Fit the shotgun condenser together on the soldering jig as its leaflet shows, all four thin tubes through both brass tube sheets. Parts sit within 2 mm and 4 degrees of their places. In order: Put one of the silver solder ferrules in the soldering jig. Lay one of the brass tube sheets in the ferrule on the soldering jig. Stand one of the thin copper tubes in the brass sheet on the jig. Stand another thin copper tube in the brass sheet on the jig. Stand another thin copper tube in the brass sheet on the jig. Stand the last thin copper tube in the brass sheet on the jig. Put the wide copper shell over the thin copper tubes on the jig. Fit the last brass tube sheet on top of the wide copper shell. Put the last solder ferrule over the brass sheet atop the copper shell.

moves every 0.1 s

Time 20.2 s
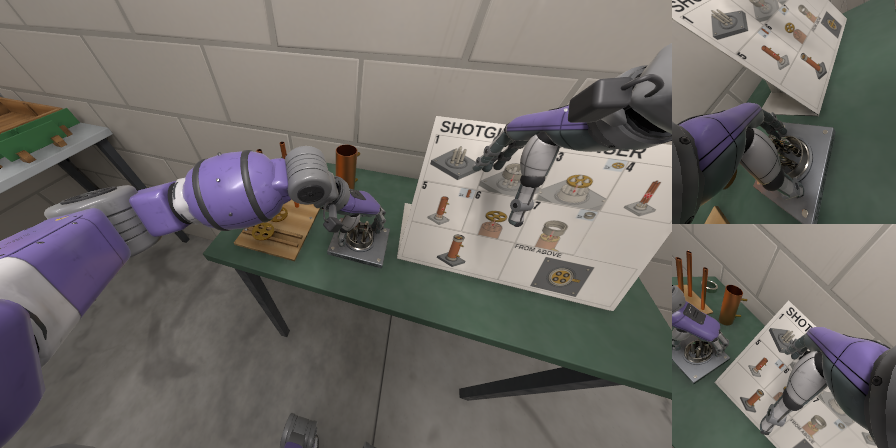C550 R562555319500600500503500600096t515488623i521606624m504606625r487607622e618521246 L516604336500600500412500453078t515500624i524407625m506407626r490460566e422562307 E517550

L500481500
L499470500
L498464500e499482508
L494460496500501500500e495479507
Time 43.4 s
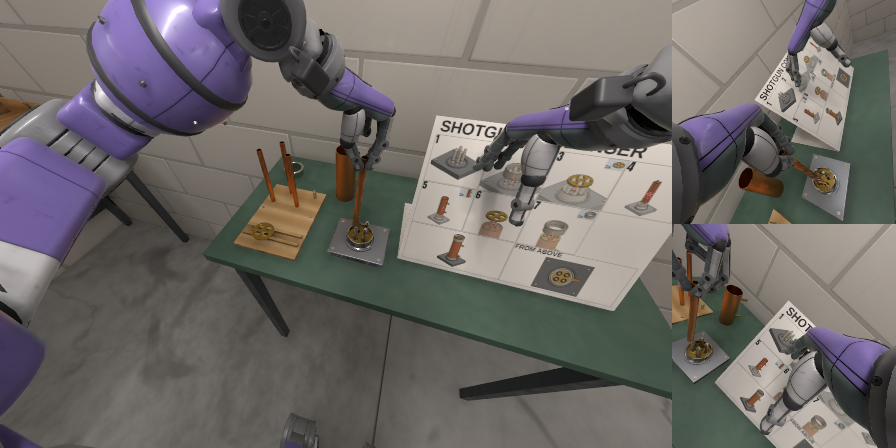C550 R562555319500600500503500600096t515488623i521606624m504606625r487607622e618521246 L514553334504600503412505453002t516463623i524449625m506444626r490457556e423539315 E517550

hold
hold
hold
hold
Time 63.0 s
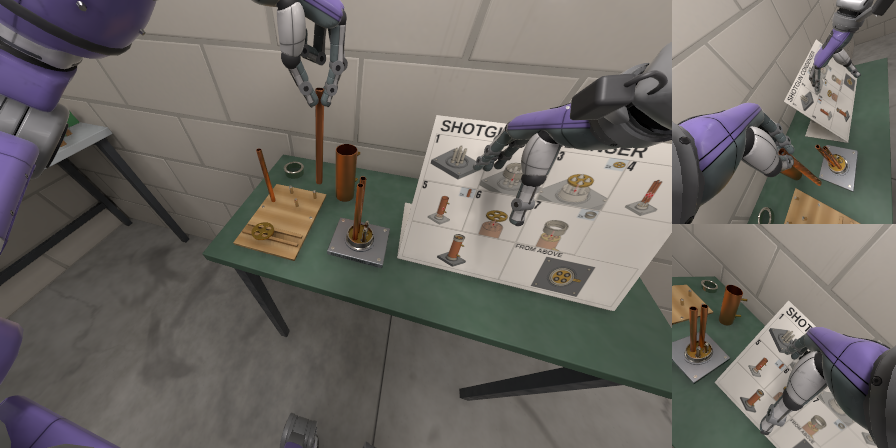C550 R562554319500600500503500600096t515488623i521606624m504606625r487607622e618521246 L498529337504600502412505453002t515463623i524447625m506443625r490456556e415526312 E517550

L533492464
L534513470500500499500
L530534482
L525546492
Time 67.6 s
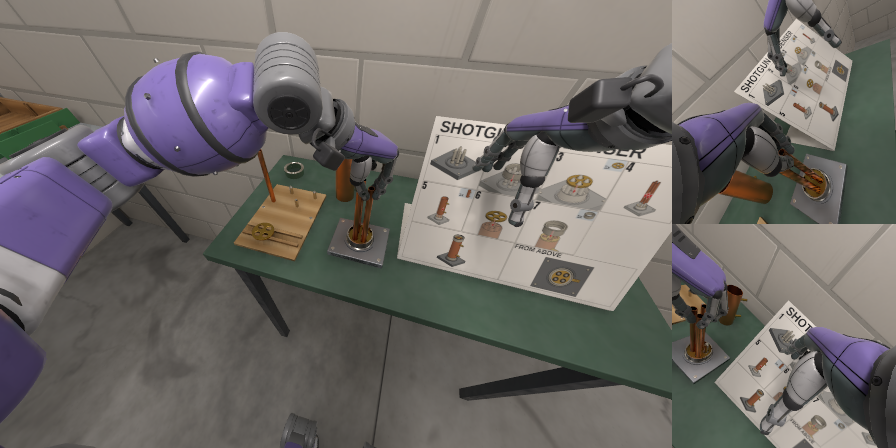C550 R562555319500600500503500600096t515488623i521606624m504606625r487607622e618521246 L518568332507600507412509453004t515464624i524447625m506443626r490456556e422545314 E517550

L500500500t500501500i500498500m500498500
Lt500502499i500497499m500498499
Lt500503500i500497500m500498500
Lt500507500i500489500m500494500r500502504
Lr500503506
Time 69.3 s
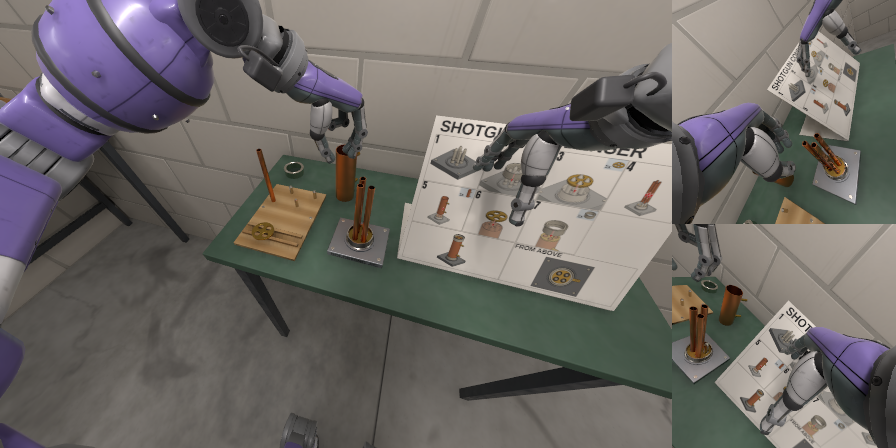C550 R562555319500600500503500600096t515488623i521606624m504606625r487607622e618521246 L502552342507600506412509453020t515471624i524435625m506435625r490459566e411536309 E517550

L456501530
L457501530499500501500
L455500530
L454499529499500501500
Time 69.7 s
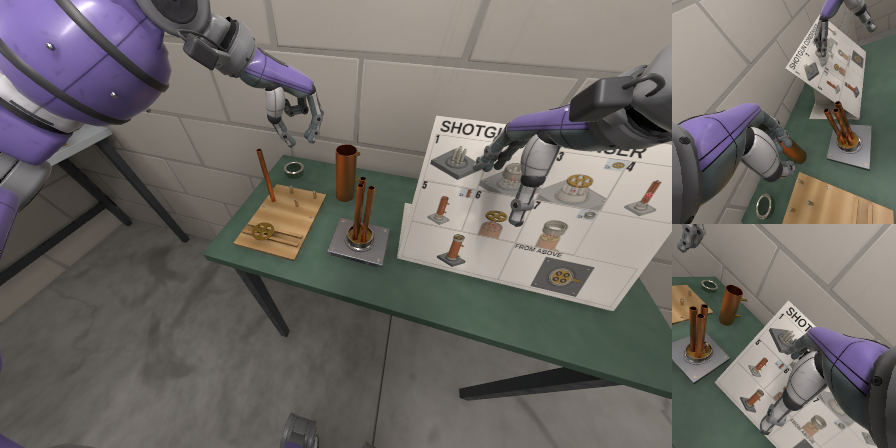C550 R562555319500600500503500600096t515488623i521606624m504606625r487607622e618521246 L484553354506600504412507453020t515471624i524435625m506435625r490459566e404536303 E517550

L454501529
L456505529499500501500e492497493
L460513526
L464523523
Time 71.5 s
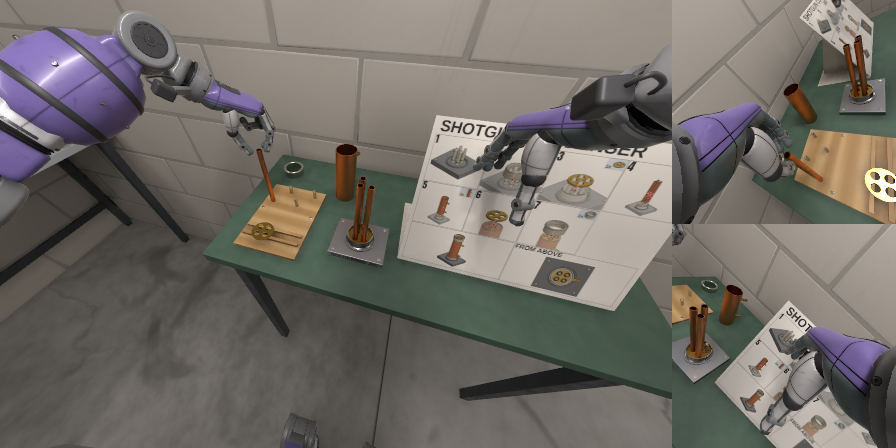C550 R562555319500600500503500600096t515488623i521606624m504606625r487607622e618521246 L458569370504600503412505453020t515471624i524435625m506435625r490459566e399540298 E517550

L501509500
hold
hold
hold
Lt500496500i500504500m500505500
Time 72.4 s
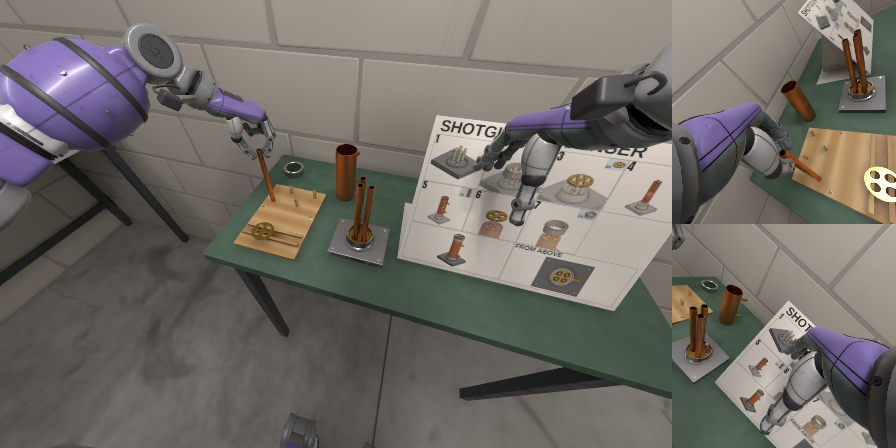C550 R562555319500600500503500600096t515488623i521606624m504606625r487607622e618521246 L458572370504600503412505453011t515467624i524440625m506441625r490459566e399540298 E517550

Li500504500
Lt500501500i500505500m500499500
Lt500502500i500505500
Li500505500
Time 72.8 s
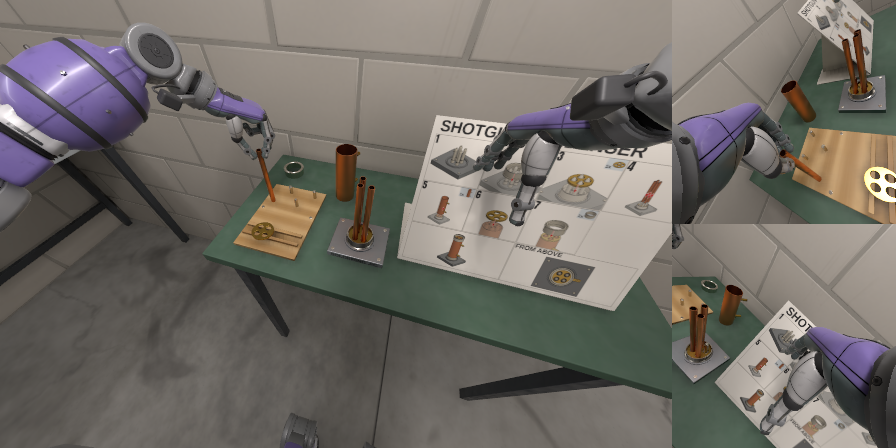C550 R562555319500600500503500600096t515488623i521606624m504606625r487607622e618521246 L458572370504600503412505453008t515467624i524445626m506443625r490459566e399540298 E517550

Lt500496499i500501499m500503499
Lt501491498i499502499m500505499r500500498
Lr500500497
Lt501492498i499502499
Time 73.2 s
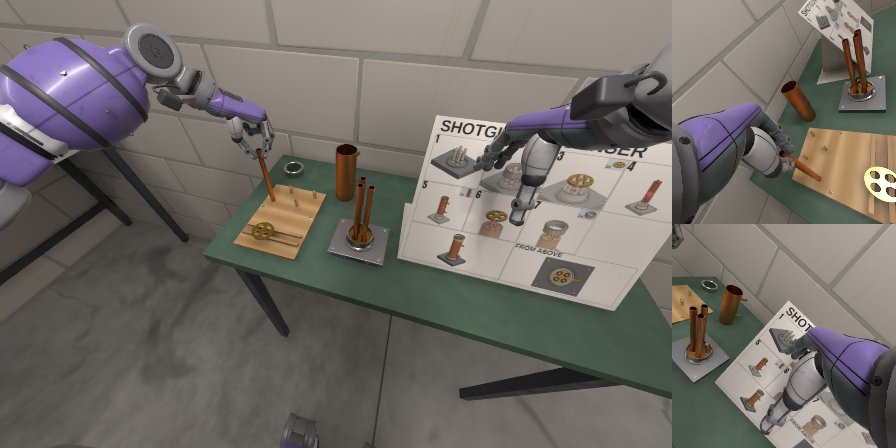C550 R562555319500600500503500600096t515488623i521606624m504606625r487607622e618521246 L458572370504600503412505453005t515465624i524447625m507444625r490459564e399540298 E517550

L499494500t500491497i499504498m499506497r500500497
L499482500t500490497m499507497r500500497
L505471498t500489497i499505498
L517466495r500500497
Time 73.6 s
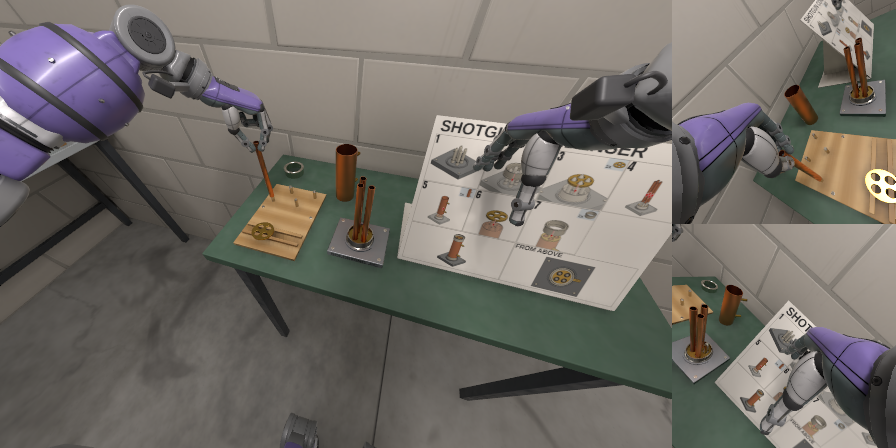C550 R562554319500600500503500600096t515488623i521606624m504606625r487607622e618521246 L459565370504600503412505453004t516464624i523447624m506444625r490459561e399539299 E517550

L530465490t500488496m500507496e510489511
L539465486t500487496i499505498m500509496r500499497
L543467484t500485495i499506498
L544469483m499509496r500499498
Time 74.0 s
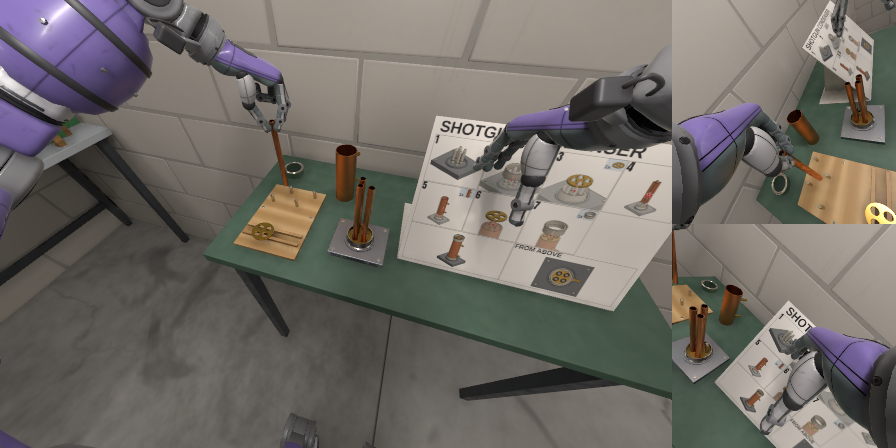C550 R562555319500600500503500600096t515488623i521606624m504606625r487607622e618521246 L473552365504600503412505453003t516464624i524448624m506444625r490458557e405535304 E517550

L545468482m499510495r500499498
L544468481
L545468481e526483517
L544468483
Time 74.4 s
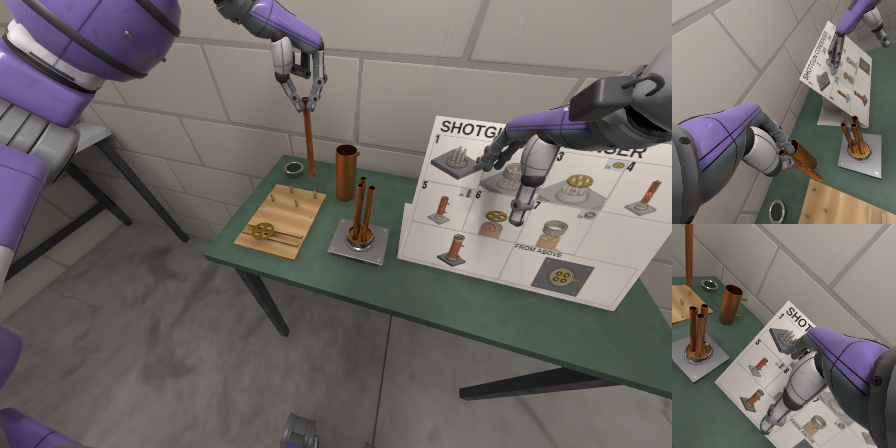C550 R562555319500600500503500600096t515488623i521606624m504606625r487607622e618521246 L492539357504600503412505453002t516463624i524448624m506444625r490458556e415530312 E517550

L544468484
L544469483
L545482480
L545502477
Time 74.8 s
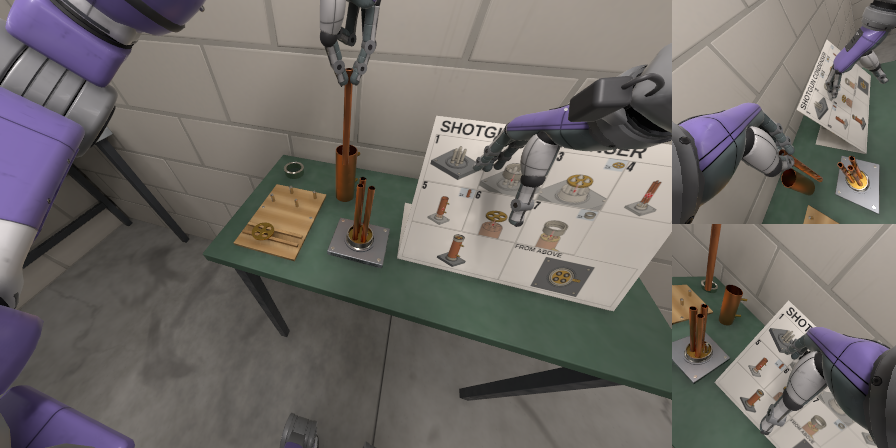C550 R562555319500600500503500600096t515488623i521606624m504606625r487607622e618521246 L510527350504600503412505453002t516463624i524448624m506444625r490458556e429523318 E517550

L537524478
L527540482e504517502
L517546486
L511544488
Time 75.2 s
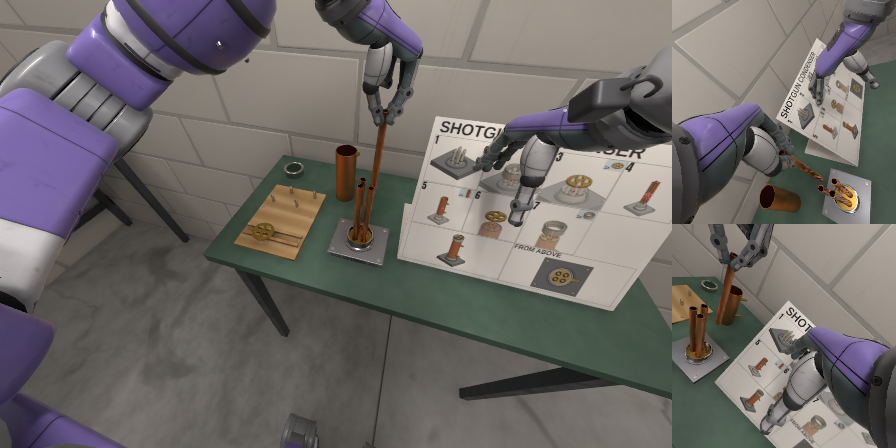C550 R562555320500600500503500600096t515488623i521606624m504606625r487607622e618521246 L522541343504600503412505453002t516463624i524449624m506444625r490458556e433528320 E517550

L508536490
L506524493
L503514496
L501508498t499486494i498504498m500511494r500499500
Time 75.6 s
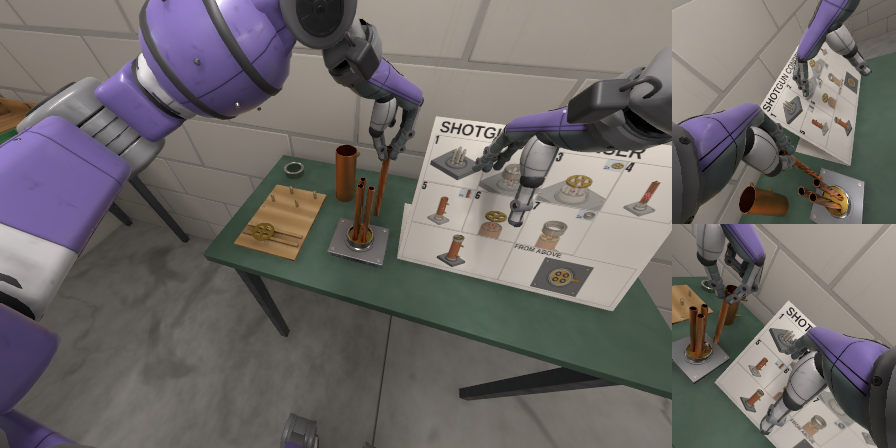C550 R562555320500600500503500600096t515488623i521606624m504606625r487607622e618521246 L525553339504600503412505453002t516463624i524449624m506444625r490458556e432535319 E517550

L500504499
hold
hold
hold
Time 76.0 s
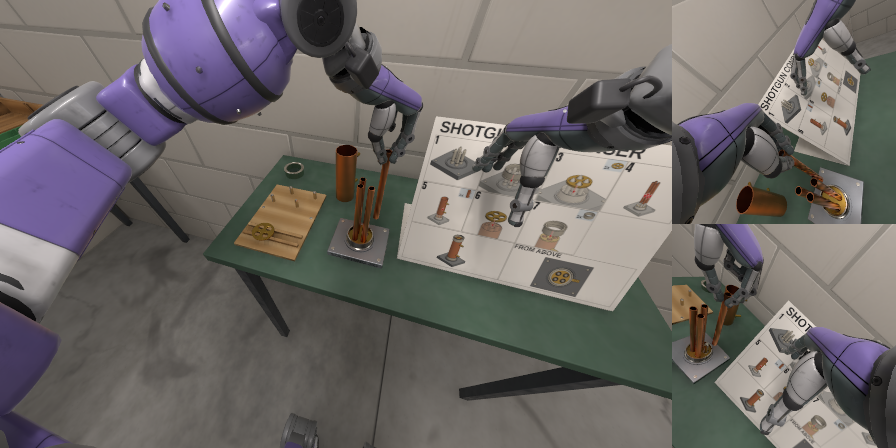C550 R562555320500600500503500600096t515488623i521606624m504606625r487607622e618521246 L525554339504600503412505453003t515464623i523448624m507444625r490457556e432535319 E517550

hold
hold
hold
hold
L496501499
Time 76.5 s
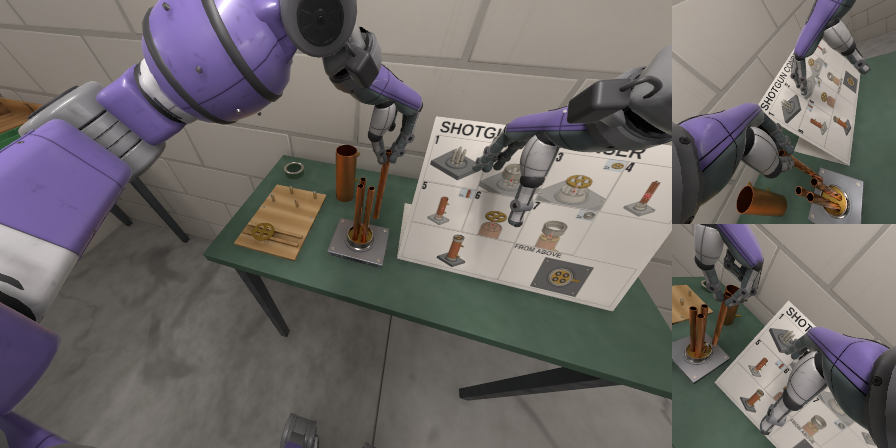C550 R562555320500600500503500600096t515488623i521606624m504606625r487607622e618521246 L525554339504600503412505453003t515464623i523448624m507444625r490457556e432535319 E517550

L492502498t499485495i499503499
L489503498
L489502498
L493501498
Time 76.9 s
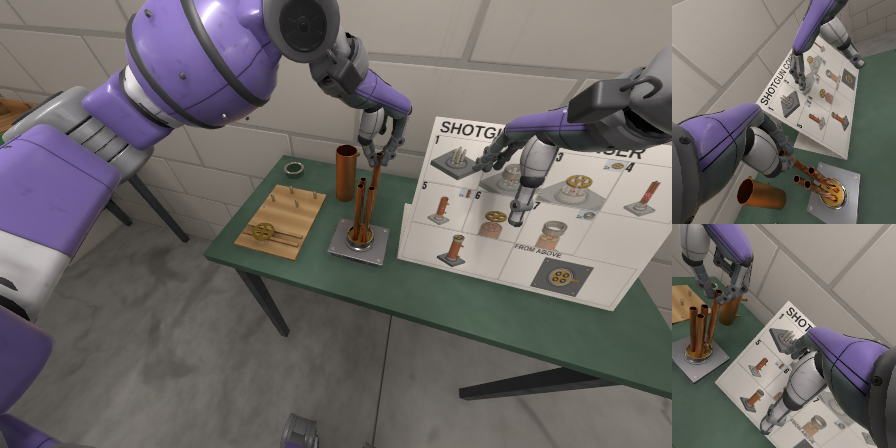C550 R562555320500600500503500600096t515488623i521606624m504606625r487607622e619521246 L520555338504600503412505453003t515464624i523448624m507444625r490457556e428536318 E517550

L497501499
L500503500
L500505500
L500508500
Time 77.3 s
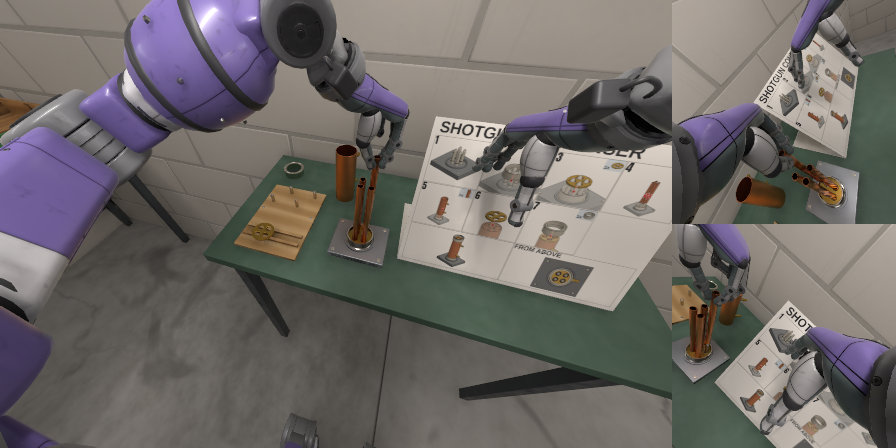C550 R562555320500600500503500600096t515488623i521606624m504606625r487607622e618521246 L520556338504600503412505453003t515464624i523448624m507444625r490457556e427537317 E517550

L499509500
L499507500
L499504500
L500502500
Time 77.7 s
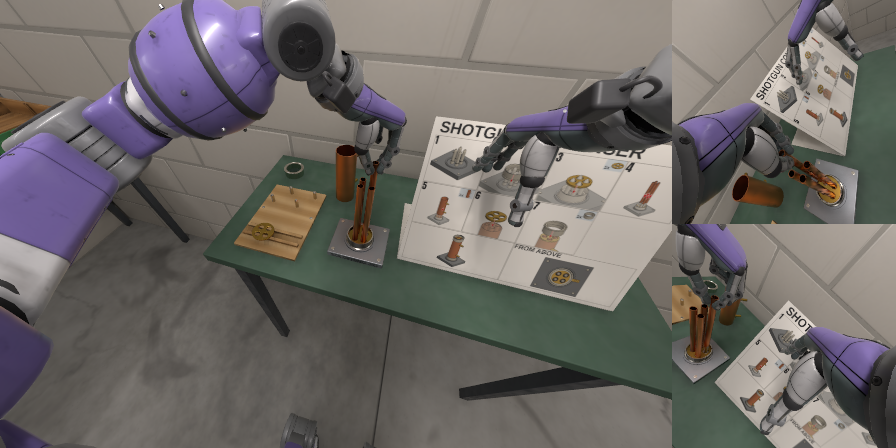C550 R562555320500600500503500600096t515488623i521606624m504606625r487607622e618521246 L520559338504600503412505453003t515464624i523448624m507444625r490457556e427538317 E517550

L500501500
hold
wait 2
L501509498502500500500
L501518496503500501500
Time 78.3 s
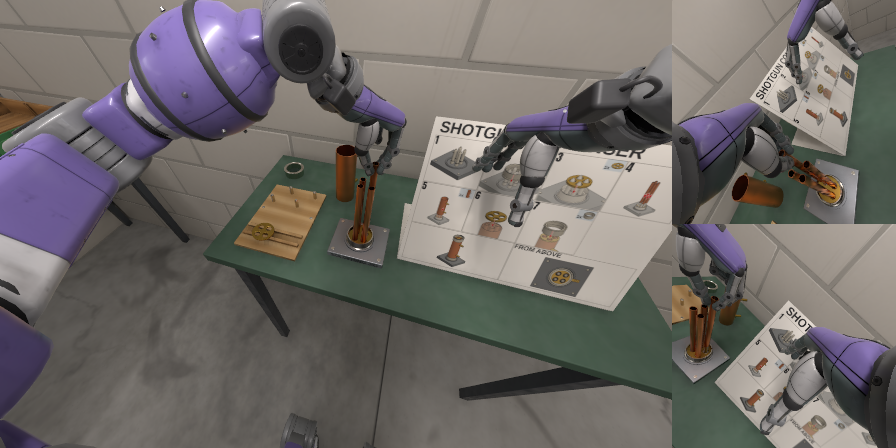C550 R562555320500600500503500600096t515488623i521606624m504606625r487607622e618521246 L520560338504600503412505453003t515464624i523448624m507444625r490457556e427539317 E517550

L500521496i500502499m498512494
L500515498
L500511500
L500506500
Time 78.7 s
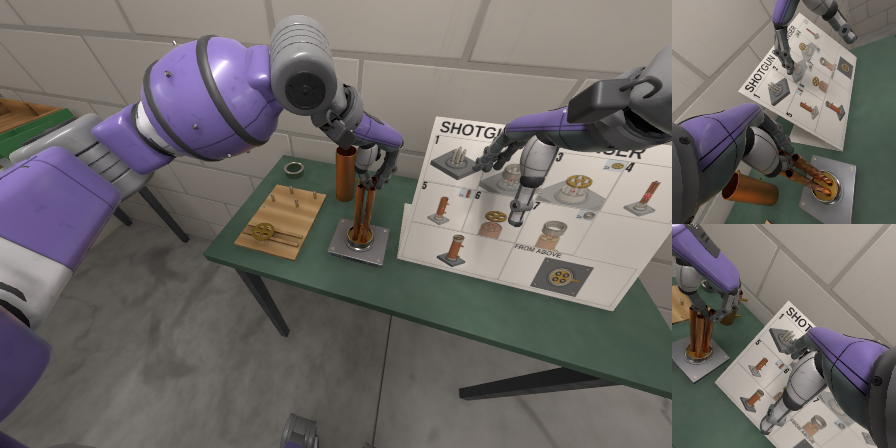C550 R562555320500600500503500600096t515488623i521606624m504606625r487607622e618521246 L520567337503600505412505453002t515463623i524447624m505445625r490457556e426542316 E517550

L500503500
hold
hold
Lt499490496m501509495
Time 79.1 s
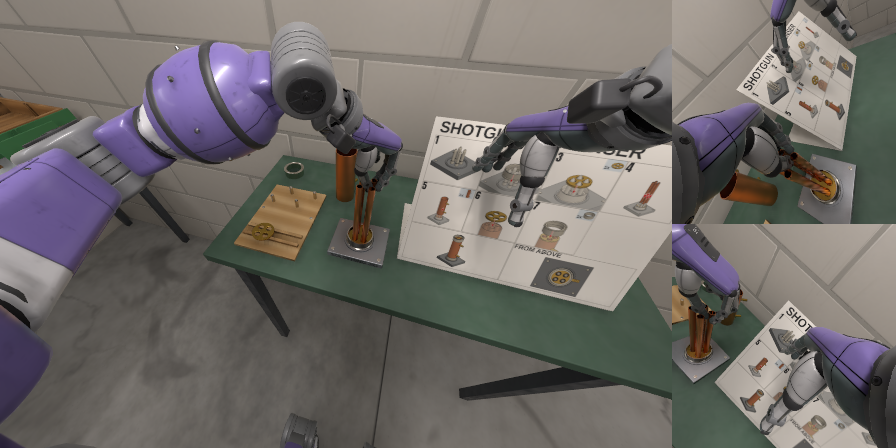C550 R562555320500600500503500600096t515488623i521606624m504606625r487607622e618521246 L520568337503600505412505453002t515463623i524447624m505445625r490457556e425543316 E517550

Lt499497499i500501500m500503499
L501500500t500501500i500499500m500499500
Lt500501500i500498500
Lt500501500i500497500m500498500
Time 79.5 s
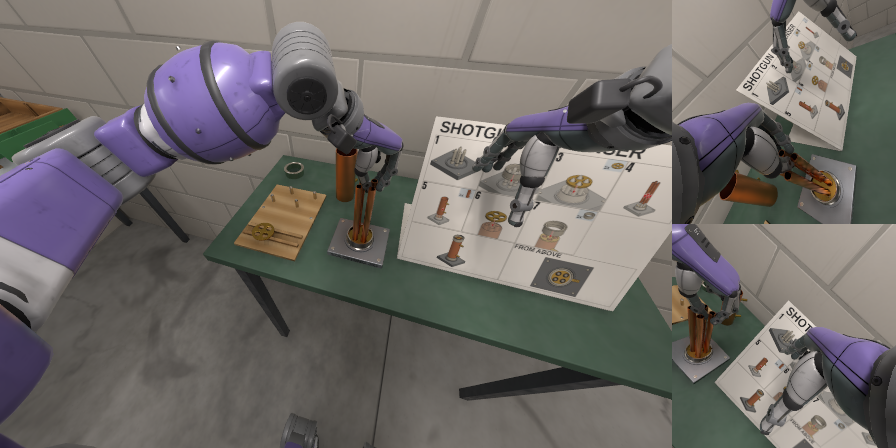C550 R562555320500600500503500600096t515488623i521606624m504606625r487607622e618521246 L520568337503600505412505453006t515465624i524446625m505443625r490457556e426543316 E517550

Lt500502500i500497500m500498500
Lt500506500i500492500m499494500r500501502
Lt500507500i500492500m500494499r500501505
Lt500508501i500493501m501495500r500501505
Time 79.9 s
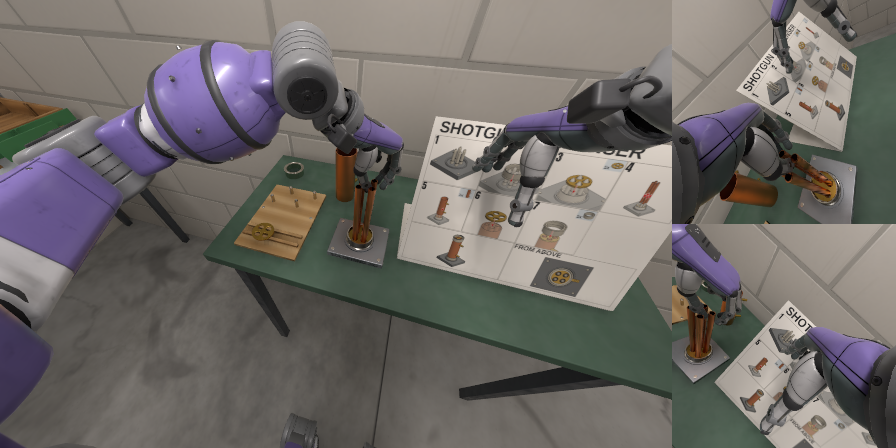C550 R562555320500600500503500600096t515488623i521606624m504606625r487607622e618521246 L521568337503600505412505454015t515467623i524438625m505437625r490458559e426543316 E517550

Lt500509501r500501505
Lt499509501r500501505
L498500499t499510501r500501504
L498498499t499511502r500501503
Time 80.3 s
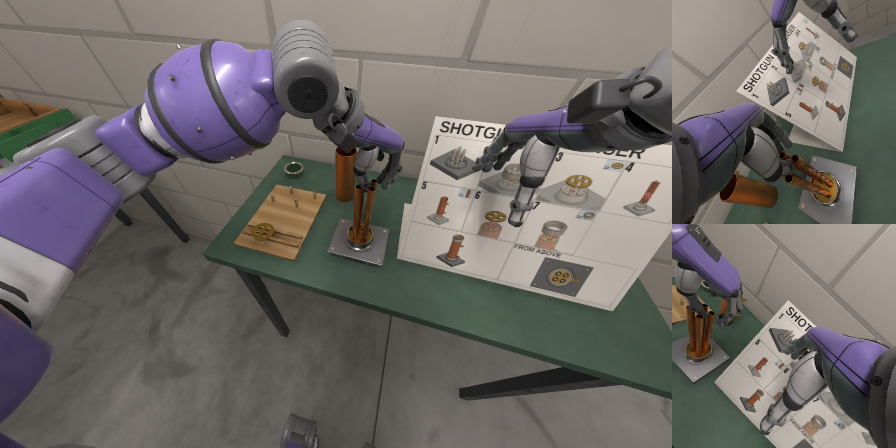C550 R562555320500600500503500600096t515488623i521606624m504606625r487607622e618521246 L521567337503600505412505454018t515469623i524436626m506436625r490459564e426543316 E517550

L498488500r500501502e499491502
L497477503500498500500t499511502
L495469512500492500500
L494469522499487500500t500503501
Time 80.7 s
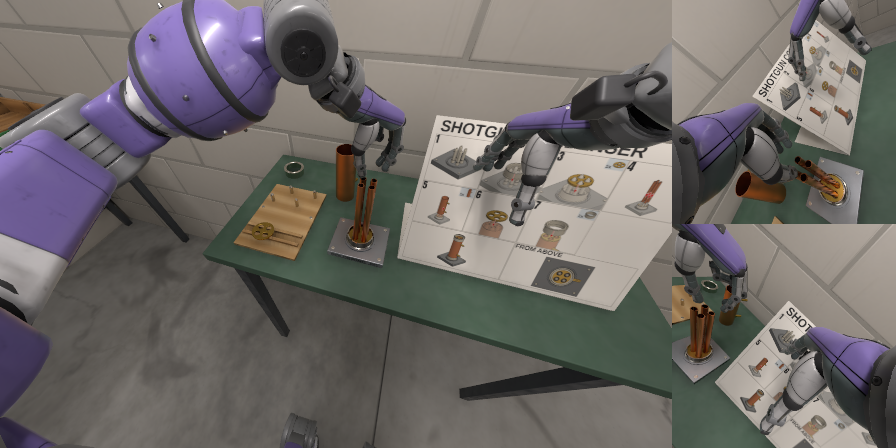C550 R562554319500600500503500600096t515488623i521606624m504606625r487607622e618521246 L519557340503600505415505448028t514479625i524436626m506436625r490460566e427537317 E517550

L492478532499483501500t501494500
L489488538499481501500t501492499
L488496540499481501500
L488500542499482500500t500496499
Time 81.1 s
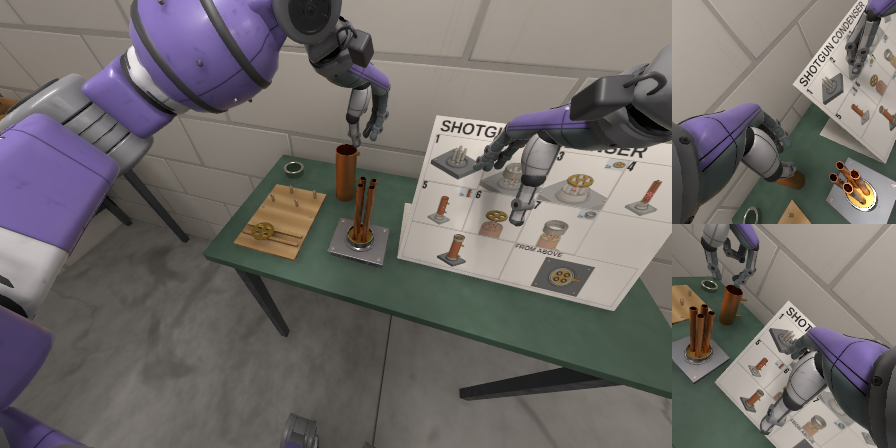C550 R562555319500600500503500600096t515488623i521606624m504606625r487607622e618521246 L515553356501600503432503427021t515472624i524436625m506436625r490460566e430533318 E517550

L488502544499482500500e508494503
L488504544499482500500
L490510539499482500500
L492520533499481500500
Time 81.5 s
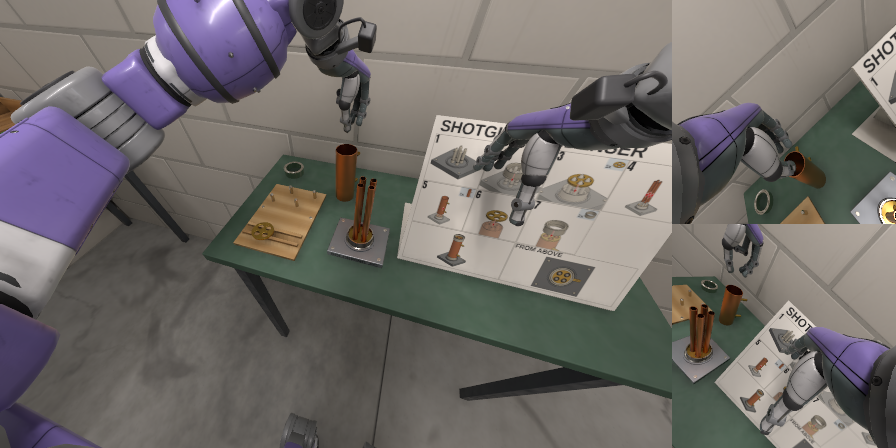C550 R562554319500600500503500600096t515488623i521606624m504606625r487607622e618521246 L510556373500600501453501412020t515471624i524436626m506436625r490460566e433532320 E517550

L495530524499482501500
L496533516500485500500
L498529509500489500500
L499519504
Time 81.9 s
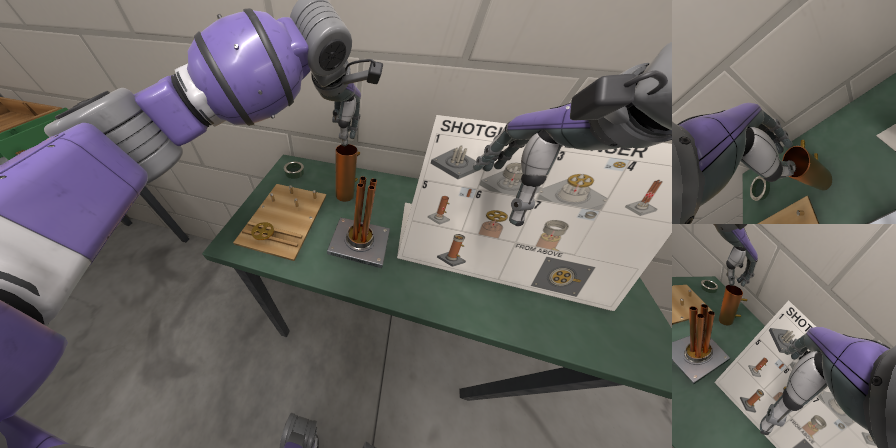C550 R562554319500600500503500600096t515488623i521606624m504606625r487607622e618521246 L509567379500600500470500404020t515471624i524436626m506436625r490460566e437537320 E517550

L500510501500498500500
L500506500
L500503501
hold
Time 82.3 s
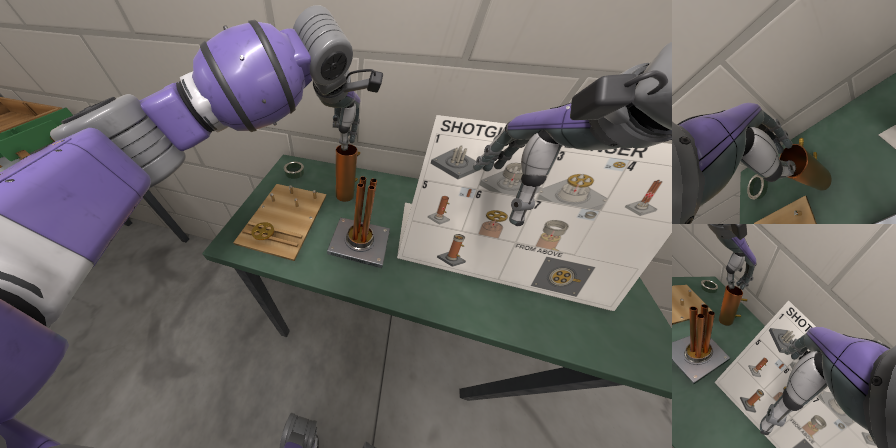C550 R562554319500600500503500600096t515488623i521606624m504606625r487607622e618521246 L509569379500600499471500404020t515471624i524436626m506436625r490460566e437538320 E517550

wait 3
L500502499t500506500i500494500m501494500
L500504499t500512500i500488500m501488500
L499509499t500516500i500483500m500484500
L499513499t500518500i500482500m500482500
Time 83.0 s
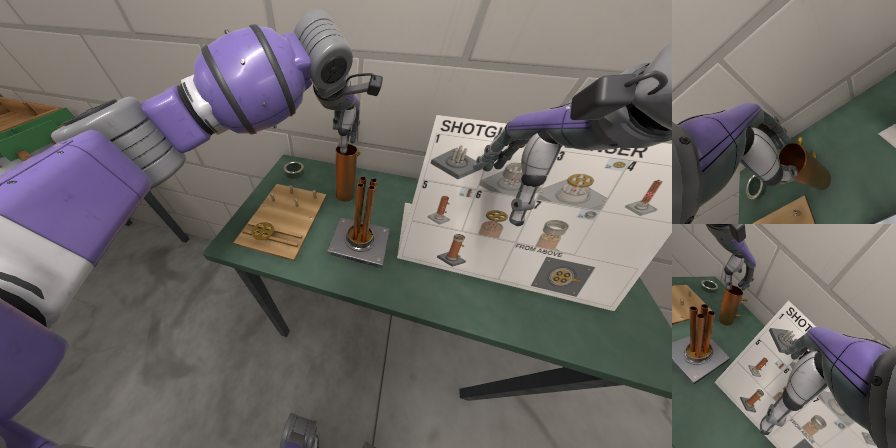C550 R562554319500600500503500600096t515488623i521606624m504606625r487607622e618521246 L509571379500600500471500404041t515481624i524425626m507425626r490460566e437539320 E517550

L500517499t500518500i500482500m500482500
L500517500t500513500e497505498
L500512501t500508500
L500504501501500500500
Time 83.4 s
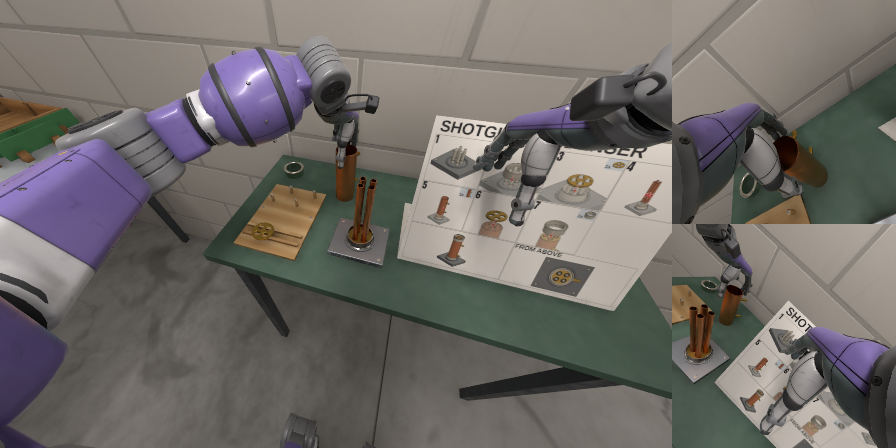C550 R562555319500600500503500600096t515488623i521606624m504606625r487607622e618521246 L509577379500600500471500404076t515499624i524408626m507407626r490460566e436541319 E517550

hold
hold
Lt500496500i500502500m500503500
Lt500494500i500504500m500505500
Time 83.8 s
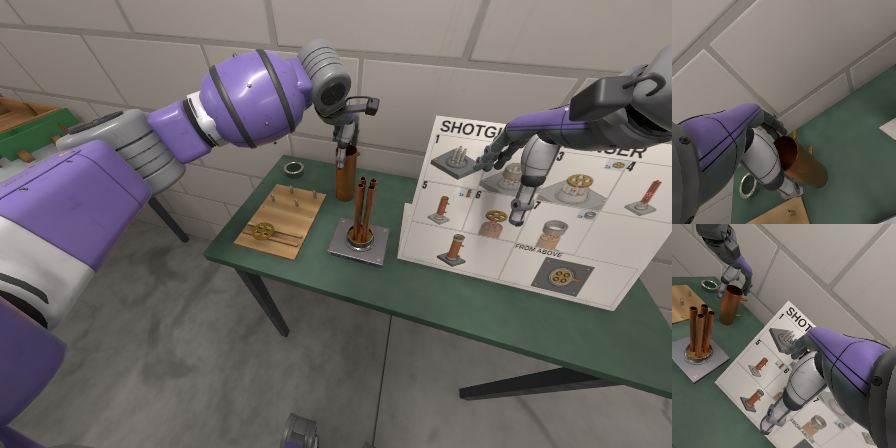C550 R562555319500600500503500600096t515488623i521606624m504606625r487607622e618521246 L509578379500600500471500404075t515498624i524408626m507408625r490460566e436542319 E517550

hold
Lt500495500i500504500m500505500
Lt500495500i500504500m500505500
Lt500495500i500504500m500505500
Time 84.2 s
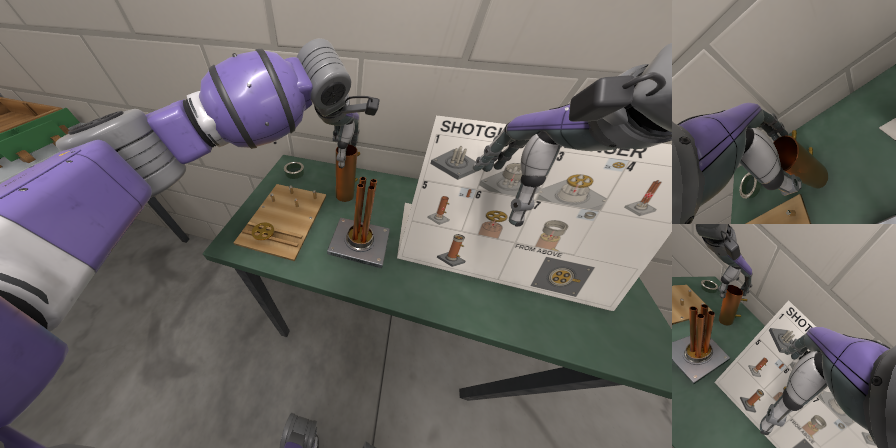C550 R562555319500600500503500600096t515488623i521606624m504606625r487607622e618521246 L509578379500600500471500404063t515492624i524413626m507415626r490460566e436542319 E517550

Lt500495500i500504500m500505500
Lt500495500i500504500m500505500
Lt500496500i500504500m500505500
Lt500496500i500505500m500505500
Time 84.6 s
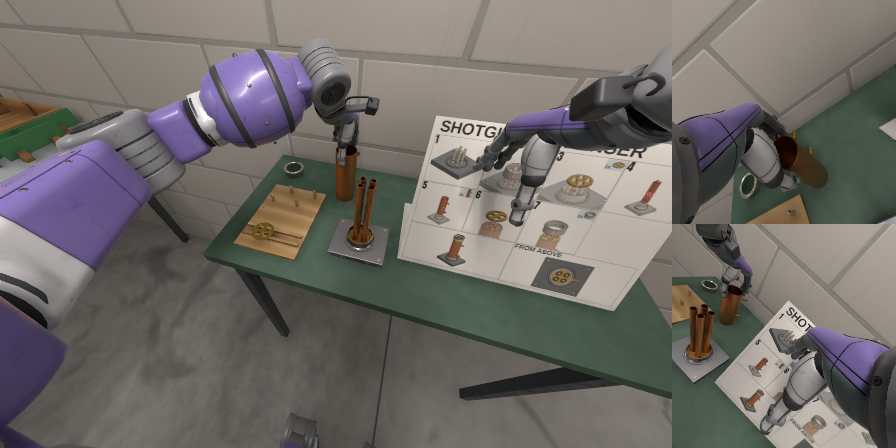C550 R562555319500600500503500600096t515488623i521606624m504606625r487607622e618521246 L509578379500600500471500404053t515487624i524418626m506421626r490460566e436542319 E517550

Lt500501500i500505500m500505500
Li500505500m500502500
Li500505500m500500499
Li500502500
Lt500490499i499504499m500505498r500500499
Lt501480497i499508498m500510498r500500497
